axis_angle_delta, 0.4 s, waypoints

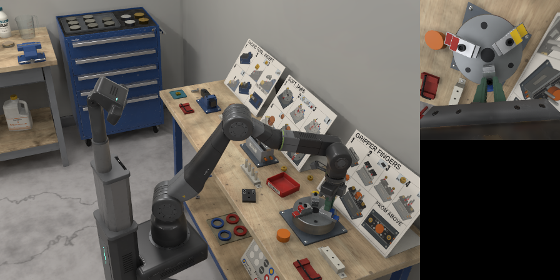R 537 -371 1014, 0 0 -100, 95 31 0, 12. Base. Camera -543 -1204 2168, 46 69 -56, 84 -54 1

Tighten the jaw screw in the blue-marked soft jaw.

position: -0.1 0.0 -0.1; rotation: 0.00 0.00 -1.00 55.3; gripper: 0.0
base: 0.0 0.0 0.0
